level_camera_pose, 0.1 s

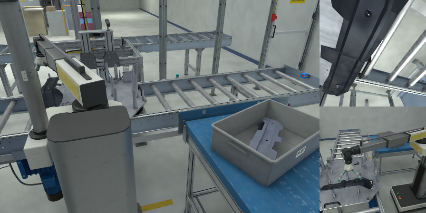R -853 604 1606, -13 99 -3, -97 -13 -20, 142, tips 0 -109 127, 95 55 129, -95 55 129. Camera 890, 0 47 88, 100 0 0
R287651651487599497403487480142t500500500i500500500m500500500

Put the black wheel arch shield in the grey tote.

R287658652m499500500
